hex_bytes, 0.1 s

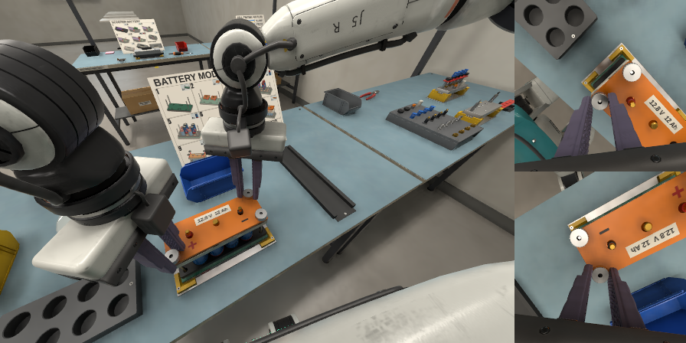R -20 305 239, 0 100 1, -99 0 14, 24. L -145 306 103, 0 100 0, 13 0 99, 24. Base. Camera 426, 0 71 70, 100 0 0

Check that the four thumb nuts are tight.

8008008008017FEACDE858008008008047FDAD4E85800800800
